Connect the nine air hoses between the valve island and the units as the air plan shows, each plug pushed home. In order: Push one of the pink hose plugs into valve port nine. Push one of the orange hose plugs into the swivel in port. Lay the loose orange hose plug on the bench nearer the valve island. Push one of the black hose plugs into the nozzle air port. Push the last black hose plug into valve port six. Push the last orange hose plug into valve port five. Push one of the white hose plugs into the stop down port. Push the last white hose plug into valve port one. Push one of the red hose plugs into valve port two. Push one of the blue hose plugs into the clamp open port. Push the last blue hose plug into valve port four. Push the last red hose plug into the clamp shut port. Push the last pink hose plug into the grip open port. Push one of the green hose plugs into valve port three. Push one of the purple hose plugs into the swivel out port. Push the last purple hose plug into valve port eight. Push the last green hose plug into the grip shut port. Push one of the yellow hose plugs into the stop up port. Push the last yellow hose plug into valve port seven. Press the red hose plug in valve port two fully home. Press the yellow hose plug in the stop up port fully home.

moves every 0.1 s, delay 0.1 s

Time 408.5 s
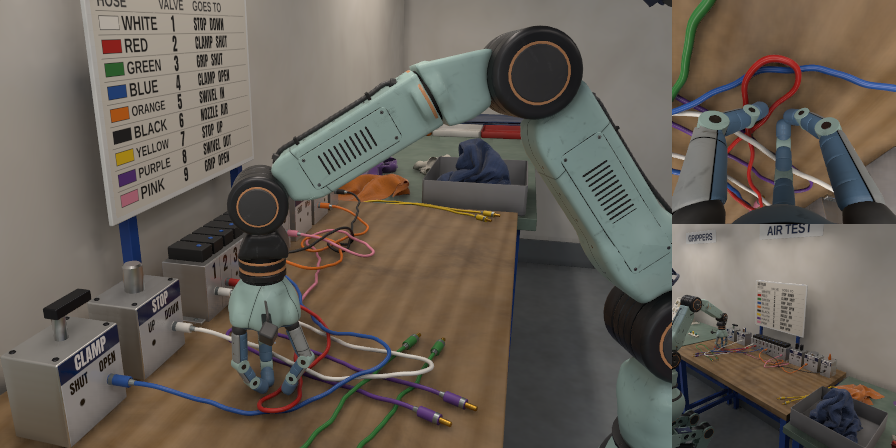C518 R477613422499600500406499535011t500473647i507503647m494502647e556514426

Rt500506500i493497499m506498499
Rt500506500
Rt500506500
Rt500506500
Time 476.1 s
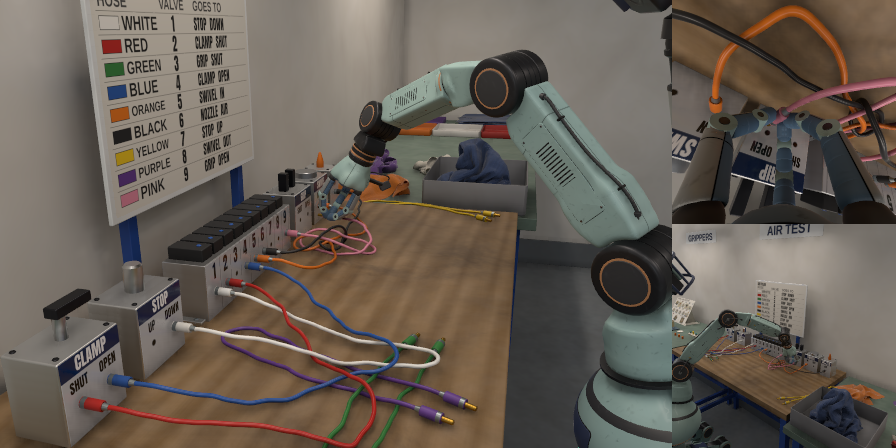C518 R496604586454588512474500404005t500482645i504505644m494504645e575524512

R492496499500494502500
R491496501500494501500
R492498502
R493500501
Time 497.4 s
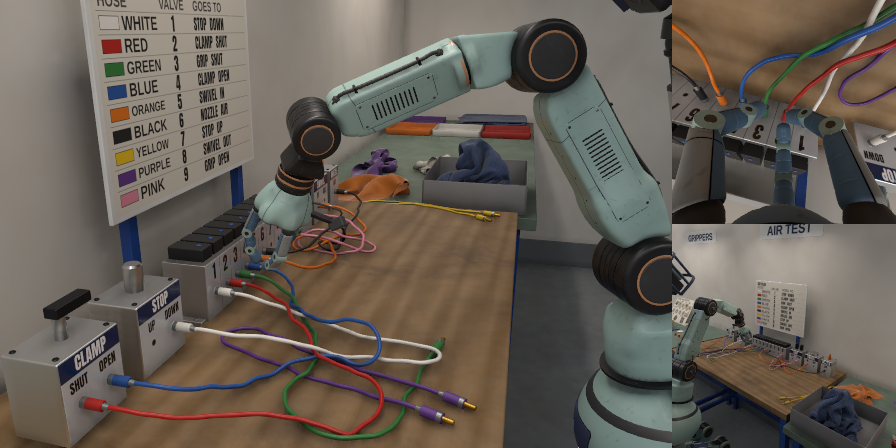C518 R473592481468590529433500426021t500467646i510506646m490506648e575512472

R522496473500536500500t500499500
R523498472500538500500
R524499471501541500500
R524500472501542499500
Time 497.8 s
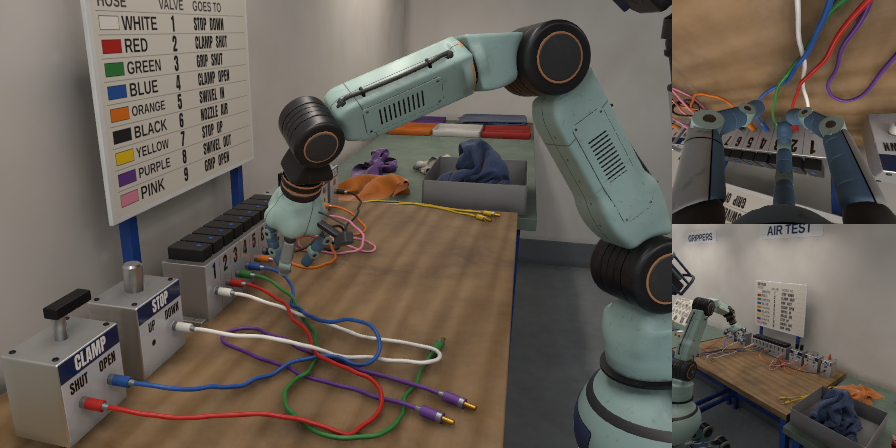C518 R483590470486590542404499471021t500466646i510506646m491506647e572514466

R525501472500542499500
R525502472500542500500
R525502473501542499500
R526503473501543499500
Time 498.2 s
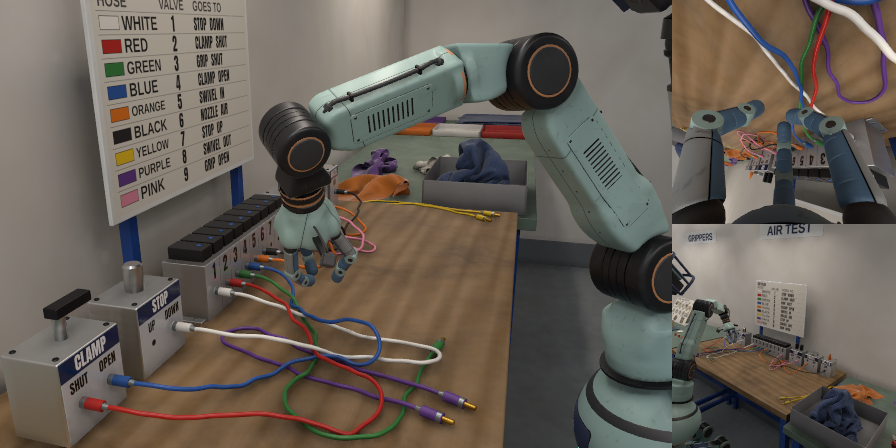C518 R495590458513589543406498533021t500466646i510506646m491506647e565519460

R526504474500542499500
R527504474500542499500
R528504474500542499500
R528505473500542499500
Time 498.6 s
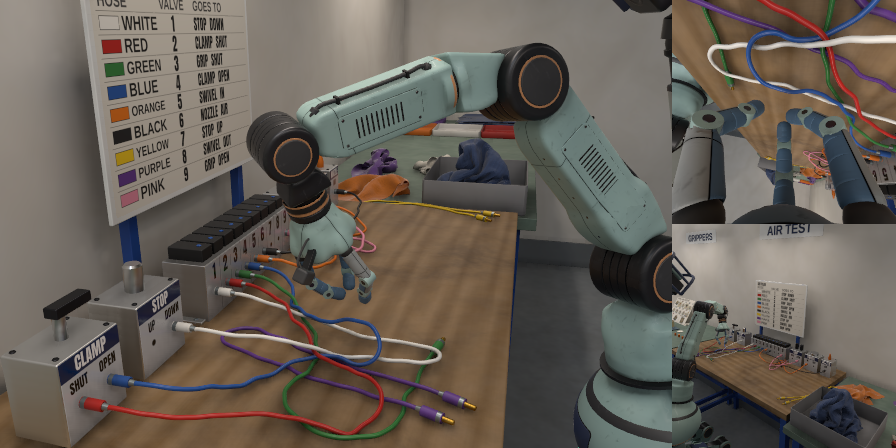C518 R507591446536589528443497582021t500466646i510506646m491506647e564520460

R528506473500542499500
R529507473500542499500
R531507471500543500500
R532508470499543500500
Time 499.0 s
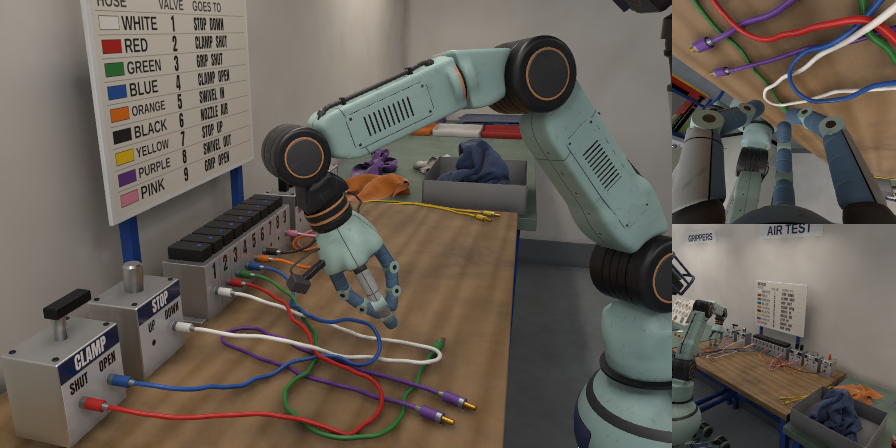C518 R520594434546588504501495600021t500466646i510506646m491506647e570515463

R532510470499542500500
R530513470499538500500
R527515472499531500500
R519514480499519500500
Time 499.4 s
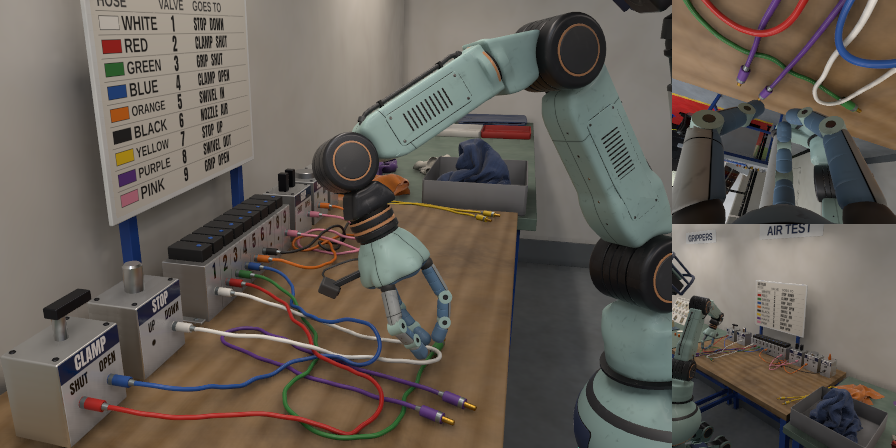C518 R533599421541589479555495583021t500466646i510506646m491506647e581509467

R510512489499508500500
R503507496
R501503499
hold
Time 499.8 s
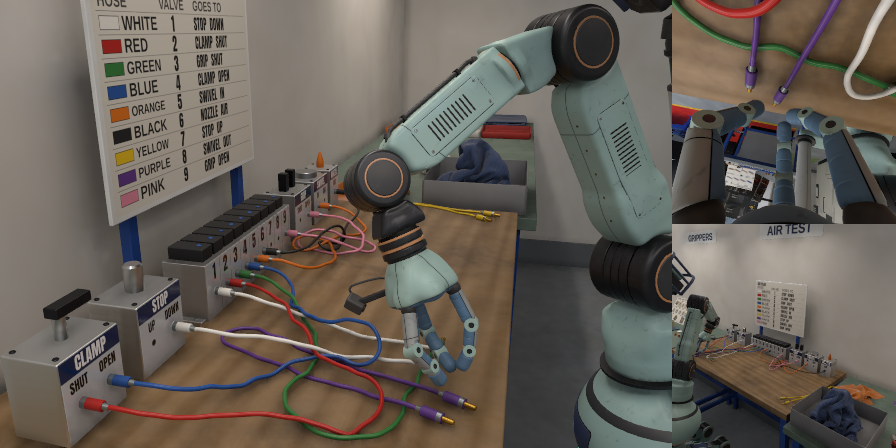C518 R537603416538589473564495576021t500466646i510506646m491506647e582508467

R500500500
hold
hold
R503511499501496502500
R506521498503492505500
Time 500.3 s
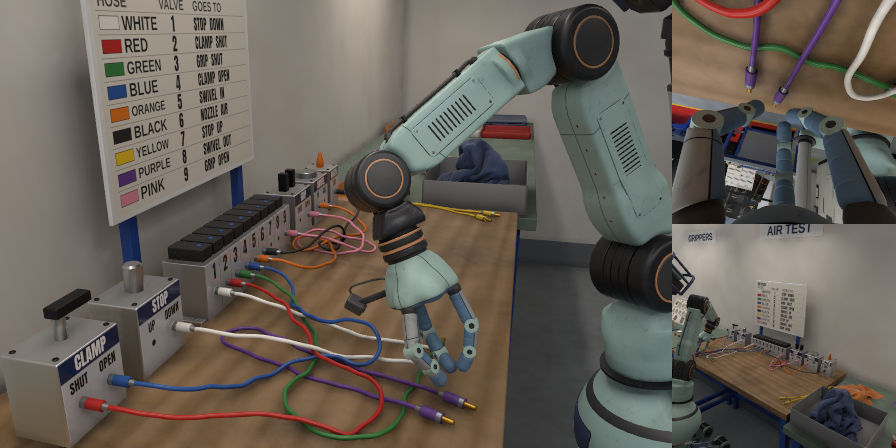C518 R538605416538589475563496578021t500466646i510506646m491506647e582508467

R505521498502494504500
R502515500
R500509500
R500505500
